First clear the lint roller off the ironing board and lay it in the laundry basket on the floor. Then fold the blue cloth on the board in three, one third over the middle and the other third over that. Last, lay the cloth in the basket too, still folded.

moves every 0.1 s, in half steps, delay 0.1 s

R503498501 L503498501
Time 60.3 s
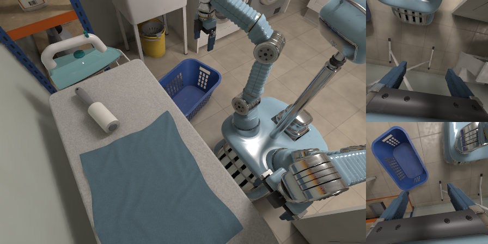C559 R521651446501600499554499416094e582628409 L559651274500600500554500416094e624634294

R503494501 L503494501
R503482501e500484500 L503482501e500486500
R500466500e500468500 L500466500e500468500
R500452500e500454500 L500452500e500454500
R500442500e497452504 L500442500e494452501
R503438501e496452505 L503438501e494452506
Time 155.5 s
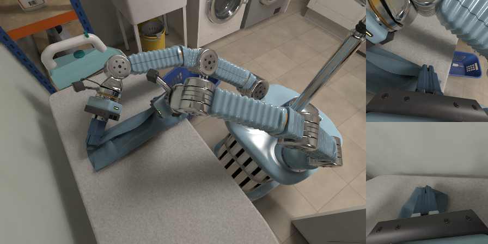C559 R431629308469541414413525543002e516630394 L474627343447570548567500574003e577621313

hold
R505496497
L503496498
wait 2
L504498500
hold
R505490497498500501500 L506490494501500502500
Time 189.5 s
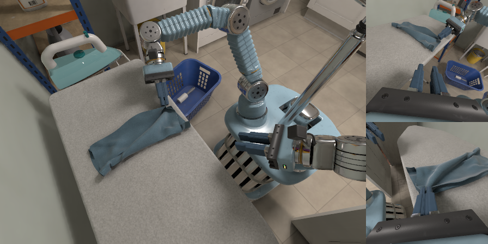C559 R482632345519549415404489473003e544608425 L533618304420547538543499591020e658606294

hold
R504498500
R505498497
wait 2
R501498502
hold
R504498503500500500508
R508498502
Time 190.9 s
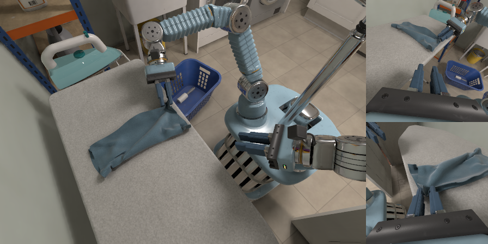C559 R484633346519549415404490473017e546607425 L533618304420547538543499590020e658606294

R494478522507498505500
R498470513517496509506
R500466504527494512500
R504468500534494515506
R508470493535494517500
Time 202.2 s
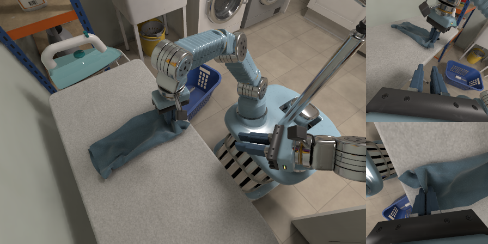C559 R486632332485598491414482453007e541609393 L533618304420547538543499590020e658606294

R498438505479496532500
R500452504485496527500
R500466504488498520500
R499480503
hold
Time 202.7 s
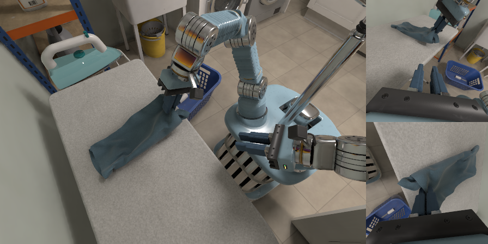C559 R486620333464591478422458454007e548605402 L533618304420547538543499590020e658606294

hold
hold
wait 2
R500484500495498507500 L514498501
R497470502492498514500 L530498500499500498500
R496450505487498521500 L549496498498500497500
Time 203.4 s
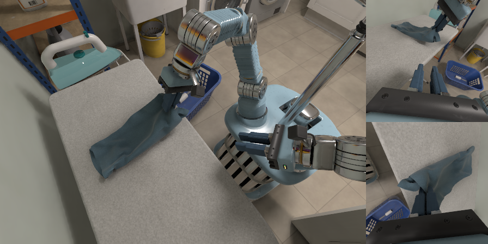C559 R485618333461589476423454455007e549604404 L535618304420547538542499591020e660607294

R491438508483498528500 L560496496496500493500
R490426510480496530500 L569496496496500493500
R488420516481496531500 L570498498496500493500
R490414524483502528500 L568500499498500492500
R495412532486510524500 L565500498498500492500
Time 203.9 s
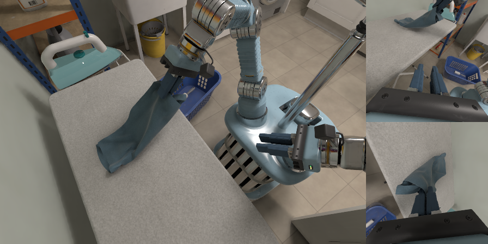C559 R483603335443574464438432461007e554602412 L550618302423552536542500591020e672611294

R507414544488516520500 L565498498496500493500
R516420557491520517500 L564496499496500493500
R529444576495520507500 L554496502
R535470588501520497500 L539498501500500496500
R542490596504518491500
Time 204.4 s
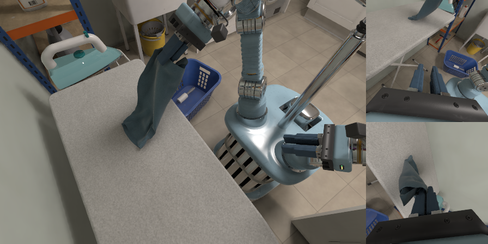C559 R487585349430563468442423475007e559601418 L564618301425556535542500591020e681616296

R543500593506518485500 L507498501
R531508584510512476500
R519518572511506471500 L501496502
R509536557514500467500
R509552552513498465500
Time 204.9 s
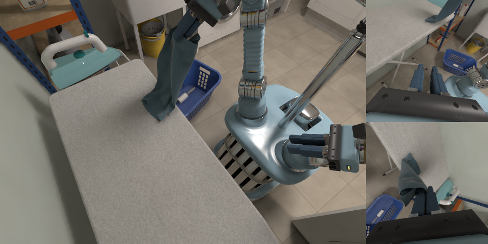C559 R494587368438576479428435477007e562602424 L566618301426557535542499591020e682616296

R506570547514498464500
R503580546513498465500
R502584545513498465500
R500582546513496465500
R499580547512496468500
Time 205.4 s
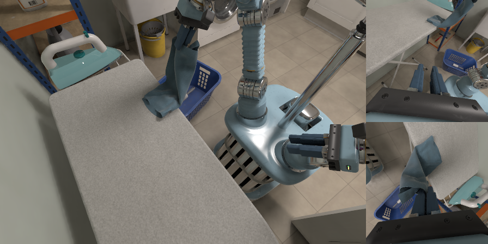C559 R495606380464592487413462470007e562602428 L566618301426557535542499591020e682616296

R497578552510496469500
R495576560510494476500
R492574564508492482500
R489572570507490487500
R485568572507490487500
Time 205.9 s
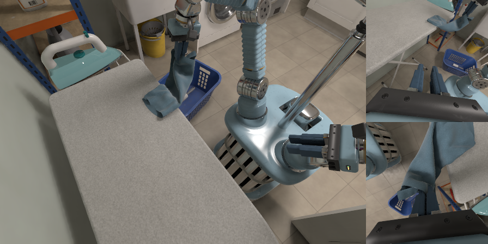C559 R493626393485599493409483462007e564603433 L566618301426557535542499591020e682616296

R485566575505490488500
R485564572506490490500
R485562572506490490500
R483560572506490490500
R482562570504490491500
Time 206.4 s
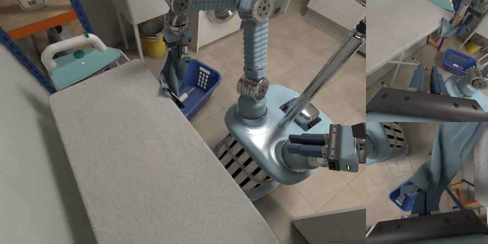C559 R489643411495600497411494454007e566604436 L566618301426557535542499591020e682616296

R482564570505490493500
R483566572503488496500
R485564571502486499500
R485566571501486502500
R484564569501486502500
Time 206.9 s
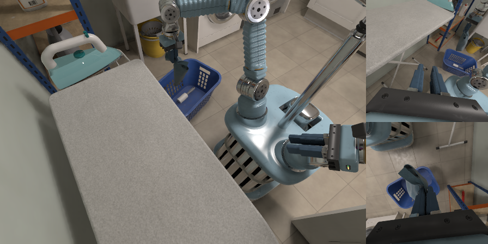C559 R485660429500600499417500445006e564605436 L566618302426557535542499591020e682616296

R482564570501486502500
R480564571501486502500
R483564572501486502500
R485564572501486502500
R490560572499486503500
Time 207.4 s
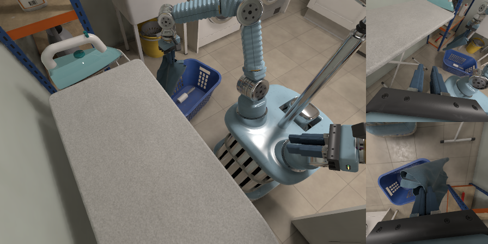C559 R480677446500600499424499435006e558606434 L566618302426557535542499591020e682616296

R492560576496484505500
R495556576494484506500
R496554575495484507500
R498544561497488506500
R499530544497492504500
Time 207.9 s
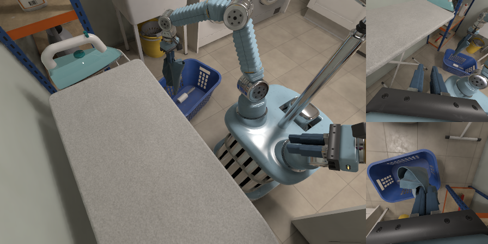C559 R479692465497600495433494426006e548609434 L566618302426557535542499591020e682616296

R499512523499496503500
hold
hold
hold
hold
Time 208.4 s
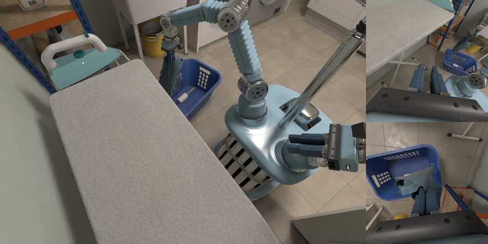C559 R479695469495600494435493424006e546610434 L566618302426557535542499591020e682616296

hold
hold
R503496498 L503498498
hold
hold
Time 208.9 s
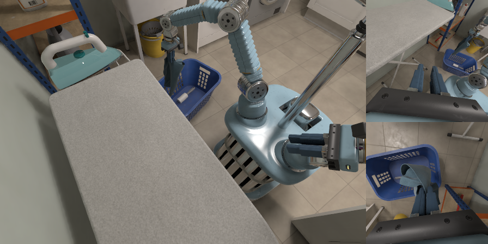C559 R479695469496600494435493424006e547610434 L566618301426557535542499591020e682616296

hold
R500496500
hold
hold
R502496499
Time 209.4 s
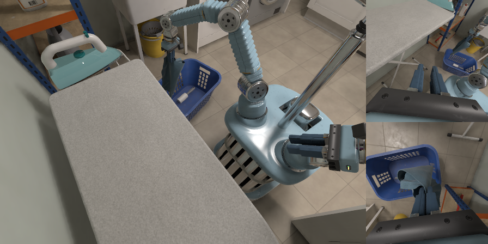C559 R479695469496600494435493424006e546610434 L566618301426557535542499591020e682616296

hold
hold
hold
hold
hold
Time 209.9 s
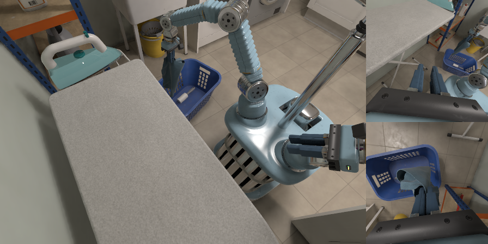C559 R479695469496600494435493424006e547610434 L566618301426557535542499591020e682616296

hold
hold
hold
hold
hold
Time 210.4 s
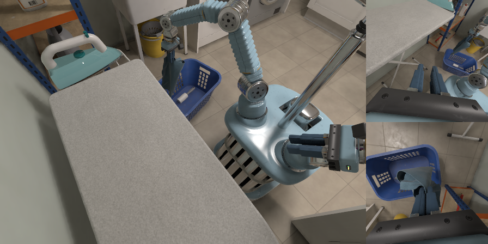C559 R479695469496600494435493424006e546610434 L566618301426557535542499591020e682616296

hold
hold
hold
hold
hold
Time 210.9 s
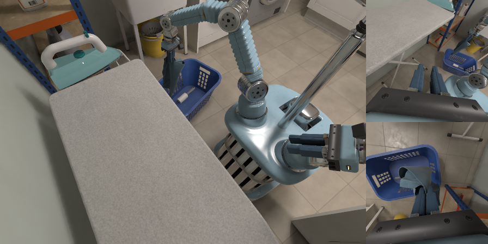C559 R479695469496600494435493424006e546610434 L566618301426557535542499591020e682616296

hold
hold
hold
hold
hold
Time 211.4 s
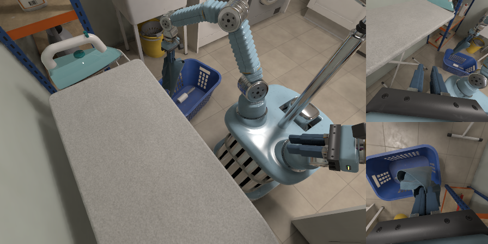C559 R479695469496600494435493424006e546610434 L566618301426557535542499591020e682616296

hold
hold
hold
hold
hold
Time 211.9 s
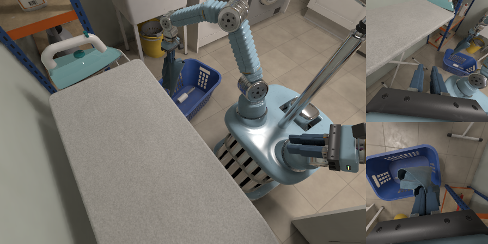C559 R479695469496600494435493424006e546610434 L566618301426557535542499591020e682616296

hold
hold
hold
hold
hold
hold
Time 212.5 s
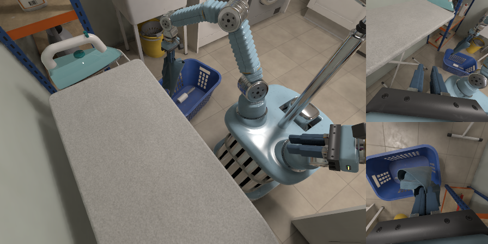C559 R479695469496600494435493424006e546610434 L566618301426557535542499591020e682616296

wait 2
Le501502493
R502500499 L503502501
R502508499e502512503 L503510501e500514496
R503520501e502526503 L502520499e497524499
R501530502e502538503 L502530499e497536499
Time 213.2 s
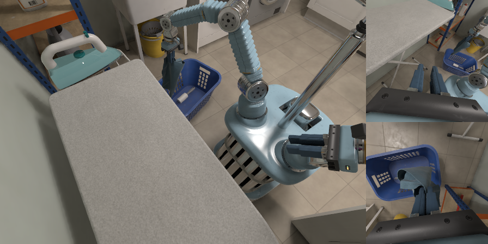C559 R479697468496600494435493424006e547612434 L566620301426557535542499591020e682618295

R500538500e500542500 L502538499e500540500
R502546499e497546499 L503548501e503546501
R502552499e496548500 L503552501e503548501
R503550501e497548502 L503552501e502548499
R501544502e498546501 L502546499e500546500
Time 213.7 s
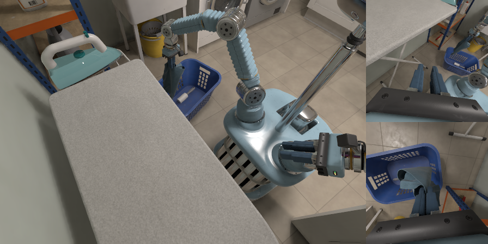C559 R479709468496600494435493424006e546623434 L566631301426557535542499591020e682630295

R501542502e500546500 L502542499e500544500
R500542500e500546500 L502542499e500546500
R502540499e500546500 L503542501e500546500
R502540499e500546500 L503542501e500546500
R502542499e500546500 L503544501e500546500
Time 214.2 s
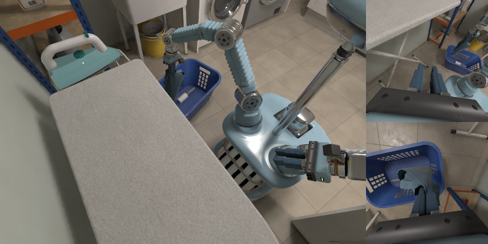C559 R479720468496600494435493424006e546634434 L566643301426557535542499591020e682641295

R501542502e500546500 L502542499e500546500
R501542502e498546501 L502544499e500544500
R503540501e500546500 L502542499e498544501
R502542499e500546500 L503544501e500546500
R502544499e500546500 L503544501e500546500
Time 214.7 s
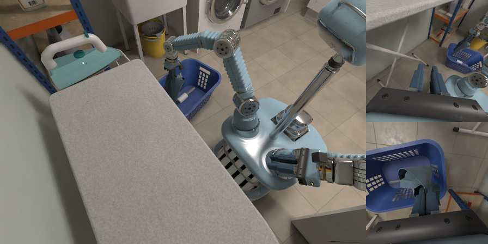C559 R479731469496600494435493424006e546646434 L566654301426557535542499591020e682652295

R500540500e501546502 L503540501e499544498
R500540500e501546502 L502540499e497544499
R500538500e500546500 L502540499e497544499
R502542499e500546500 L500544500e498546501
R502546499e500548500 L501546502e500546500
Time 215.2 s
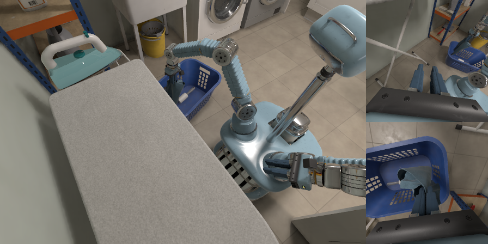C559 R479742469496600494435493424006e546657434 L566665301426557535542499591020e682663295

R503544501e500546500 L503544501e500546500
R500542500e498546501 L502542499e500546500
R500540500e500546500 L502542499e500544500
R501536502e503544501 L502538499e497544499
R502526499e504542500 L503528501e495542498
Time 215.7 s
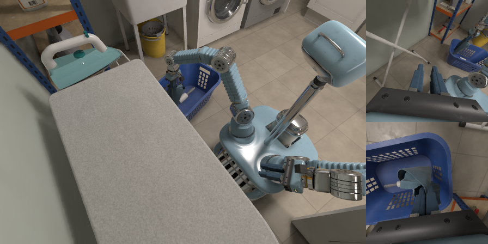C559 R479754469496600494435493424006e546668434 L566677301426557535542499591020e682675295

R502516499e504530500 L503518501e496530500
R502508499e500516500 L501508502
Re498502501
hold
hold
